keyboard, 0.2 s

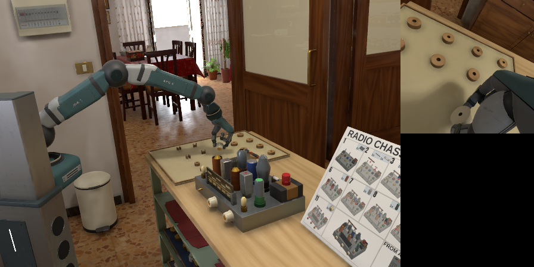R 39 550 1463, -31 94 10, 95 31 4, 14, tips 15 27 124, 15 67 125, 6 45 63. Base. Camera 1422, -3 32 95, 100 8 0

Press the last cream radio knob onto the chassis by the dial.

> a2 f8 s9 k2 q2 j2 x13
